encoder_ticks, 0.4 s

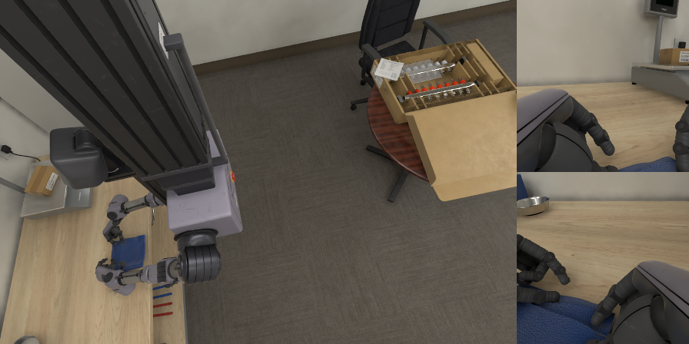R joints 21 -7 64 28 -53 5, 580 -85 21, -11 61 -79, 99 0 -13, 6, tips 16 32 124, 22 61 126, 5 43 75, -11 40 66, -27 38 60. L joints 28 -9 44 65 -31 -41, 627 1 21, 18 -68 -71, -95 6 -30, 3, tips 15 -34 124, 22 -60 125, 5 -44 74, -11 -40 66, -27 -37 60. Torso joints 658. Base. Camera -167 386 1386, -1 -45 -89, -98 20 -9
2289,1971,2771,2371,1441,2103,6,16,32,124,22,61,126,5,43,75,-11,40,66,-27,38,60,2369,1945,2552,2789,1700,1581,3,15,-34,124,22,-60,125,5,-44,74,-11,-40,66,-27,-37,60,658,0,0,2048

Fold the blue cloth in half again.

2269,1971,2799,2376,1439,2100,0,15,39,125,20,51,125,5,44,75,-11,40,67,-27,38,60,2368,1945,2553,2789,1700,1581,3,15,-33,124,21,-60,125,5,-44,74,-11,-40,66,-27,-37,60,658,0,0,2048
